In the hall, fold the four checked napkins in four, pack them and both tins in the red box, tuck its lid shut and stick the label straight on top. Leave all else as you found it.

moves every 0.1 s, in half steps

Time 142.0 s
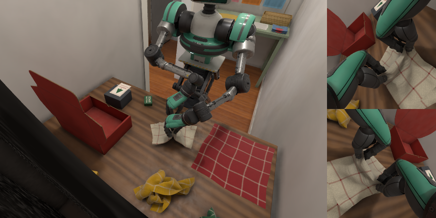C545 R519656393499600499409499459000t515537625i521552626m504551626r487548622l472549610e490612471 L517656370499600501591501459001t515463625i522449626m503446626r487453622l472451609e596617414

R501460504499500503500 L501456497501500504500
R501458504499500503500 L501458497
R502458503499500503500 L501456497502500503500
R502458503499500503500 L499456496
R501460504499496503500e488472493 L501458497502498503500
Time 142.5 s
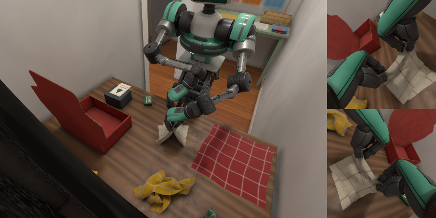C545 R519645393496600498409496459000t515537625i521552626m504551626r487547622l472549610e489608469 L516645369497600502591504459000t515463625i522448626m503447626r487453622l472451609e596615412

R491462508498488504500e467462501 L499460503501490504500
R480466514497478507500e449460511 L502462506502482506500
R476468519499474506500e443462520 L502466511502478506500
R475468517498472504500e447468525 L503466512502476506500
R476466514498472504500 L502466513502476506500
